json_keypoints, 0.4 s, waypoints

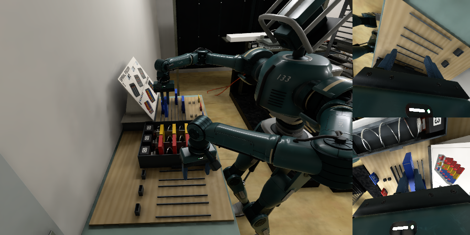R 516 -310 182, 0 0 -100, 98 -21 0, 15. L 497 186 148, 3 -6 -100, 100 4 2, 72. Base. Camera 640 605 678, -16 -82 -55, -97 22 -5
{"right": {"points": [516.2, -310.7, 301.7, 498.3, -306.7, 181.8, 533.0, -314.3, 181.6]}, "left": {"points": [493.5, 193.3, 267.9, 542.9, 188.2, 149.2, 450.6, 184.6, 146.9]}, "base": [0.0, 0.0, 0.000]}

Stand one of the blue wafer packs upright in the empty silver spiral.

{"right": {"points": [558.2, -198.6, 307.8, 540.7, -207.9, 188.3, 571.9, -214.7, 188.6]}, "left": {"points": [493.3, 193.3, 268.1, 542.5, 188.1, 149.5, 450.8, 184.7, 147.2]}, "base": [0.0, 0.1, 0.000]}
